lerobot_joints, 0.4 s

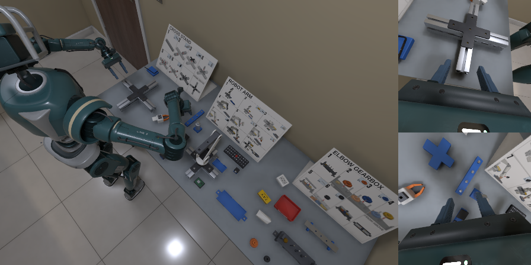R joints 69 75 -89 114 -123 69 12, 436 -378 126, 30 -15 -94, 54 -79 30, 52. L joints 58 42 -79 74 -60 65 -89, 476 140 83, -16 -72 -68, -98 21 1, 62. Torso joints 465. Base. Camera -97 -740 1158, 41 20 -89, 53 -85 5
{"right_j1.pos": 69.5, "right_j2.pos": 74.7, "right_j3.pos": -89.4, "right_j4.pos": 114.4, "right_j5.pos": -122.6, "right_j6.pos": 68.7, "right_j7.pos": 12.0, "right_grip.pos": 47, "left_j1.pos": 58.2, "left_j2.pos": 42.5, "left_j3.pos": -78.8, "left_j4.pos": 73.7, "left_j5.pos": -59.6, "left_j6.pos": 65.0, "left_j7.pos": -89.1, "left_grip.pos": 56, "t1.pos": 465.0, "forward.pos": 0.0, "left.pos": 0.0, "turn_left.pos": 0.0}

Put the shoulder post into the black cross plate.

{"right_j1.pos": 68.4, "right_j2.pos": 80.1, "right_j3.pos": -89.0, "right_j4.pos": 105.3, "right_j5.pos": -118.1, "right_j6.pos": 61.0, "right_j7.pos": -11.3, "right_grip.pos": 47, "left_j1.pos": 58.2, "left_j2.pos": 42.4, "left_j3.pos": -78.8, "left_j4.pos": 73.7, "left_j5.pos": -59.6, "left_j6.pos": 65.0, "left_j7.pos": -89.1, "left_grip.pos": 56, "t1.pos": 465.0, "forward.pos": -0.1, "left.pos": -0.1, "turn_left.pos": 0.0}
